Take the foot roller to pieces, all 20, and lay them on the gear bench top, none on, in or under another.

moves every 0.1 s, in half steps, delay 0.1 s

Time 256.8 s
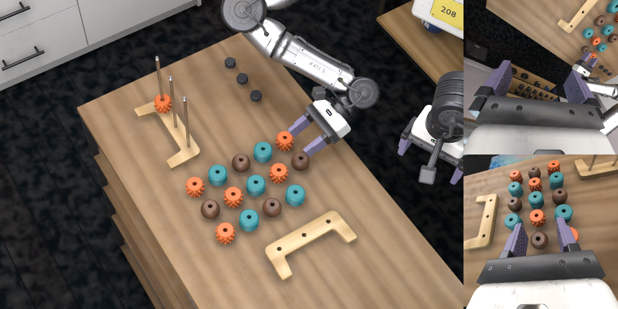C558 R539859487422542453449500586052e508811547 L592786427500600500419500558094e664775411

R406498564500502500500
R406498562e482448615
R406498562
R406498564
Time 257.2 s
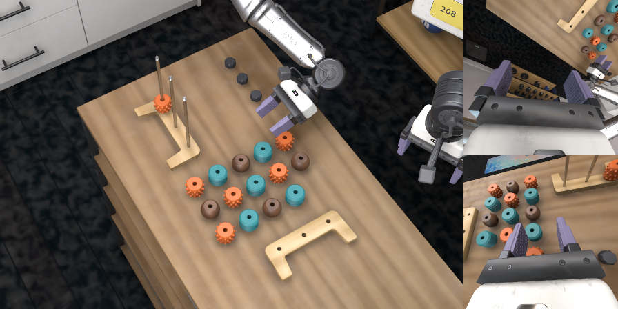C558 R519858500422542454449500586052e503801571 L592786428500600500419500558094e664775411

R406498564
R406498564
R406498562
R406496564
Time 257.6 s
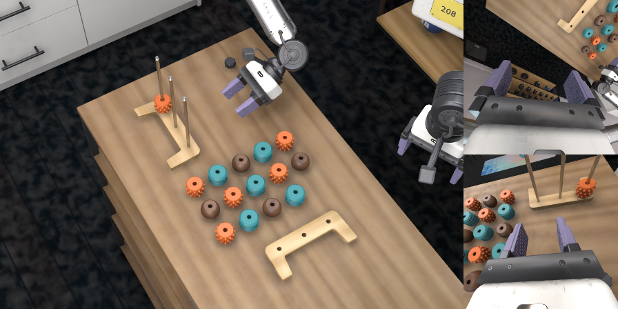C558 R500857513422542454449500586052e505793595 L592786428500600500419500558094e664775411

R406498562500502500500
R409502554
R414506539
R432510516
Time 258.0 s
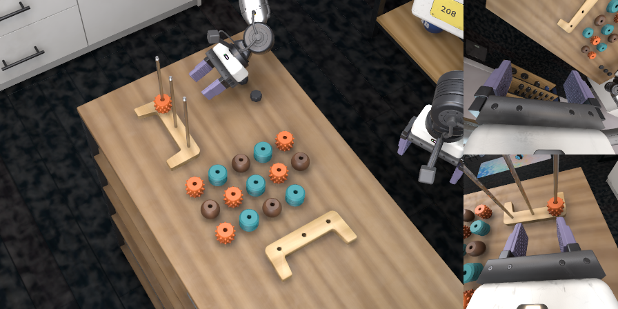C558 R480857526422542455450500587052e510788612 L592786428500600500419500558094e664775411

R452514500
R474510494
R490506497
R498502500
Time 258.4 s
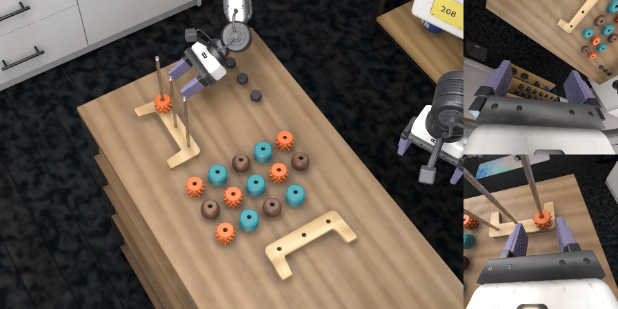C558 R469859528422542455450500587052e511788612 L592786428500600500419500558094e664775411

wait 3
R500500500
hold
hold
R487516493
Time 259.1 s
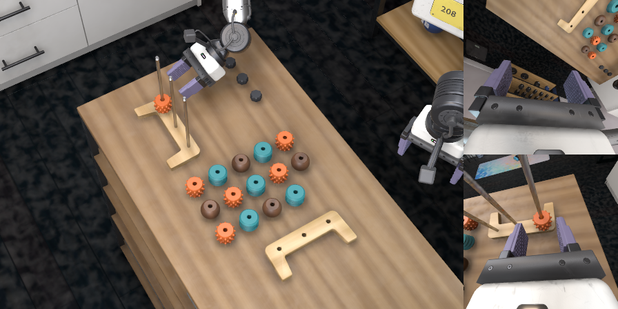C558 R469860528422542455450500587052e510788611 L592786428500600500419500558094e664775411

R473534486e482508458
R462542477
R456536472
R460530476
